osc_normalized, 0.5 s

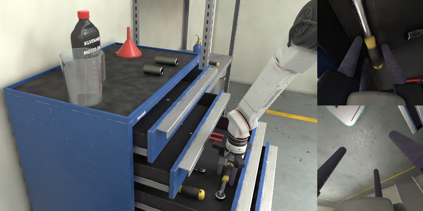R 430 70 1213, 0 0 -100, 0 100 0, 116. L 559 534 634, 1 5 -100, 6 100 5, 56. Camera -294 454 1329, 82 36 -45, 41 -91 2

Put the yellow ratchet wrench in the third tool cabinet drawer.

[0.000, 0.000, 0.000, 0.000, 0.000, 0.000, -1.00, 0.006, -0.013, 0.158, 0.000, 0.000, 0.000, 0.03]
